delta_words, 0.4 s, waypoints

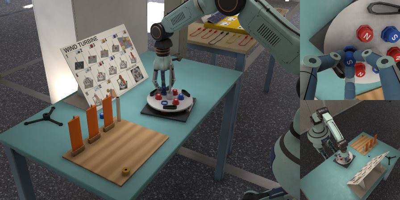R 60 635 1206, 5 100 -8, 5 -8 -100, 17, tips 0 -16 146, 13 8 147, -15 9 146. Base. Camera 713, 0 50 86, 100 0 0

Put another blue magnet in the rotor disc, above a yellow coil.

R right 1 down 2 near 2 tipaway 0 close 15t500509496i490493495m510495495
